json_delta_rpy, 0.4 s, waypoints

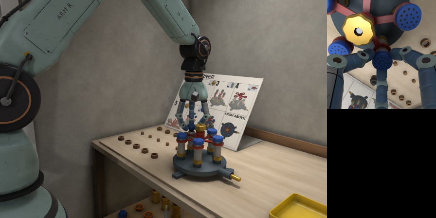R 494 6 136, -1 0 -100, -28 96 1, 26, tips 0 -20 147, 19 11 146, -18 11 147. Camera -91 -538 379, 63 74 -23, 76 -65 0

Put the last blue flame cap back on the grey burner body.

{"arm": {"position": {"x": 0.3, "y": -0.1, "z": -8.5}, "rotation": {"roll": 0.0, "pitch": -0.1, "yaw": 0.0}, "grip": 0.08, "thumb": {"thumb_x": 0.0, "thumb_y": 7.0, "thumb_z": -3.0}, "index": {"index_x": -10.0, "index_y": -5.0, "index_z": -4.0}, "middle": {"middle_x": 11.0, "middle_y": -6.0, "middle_z": -5.0}}}
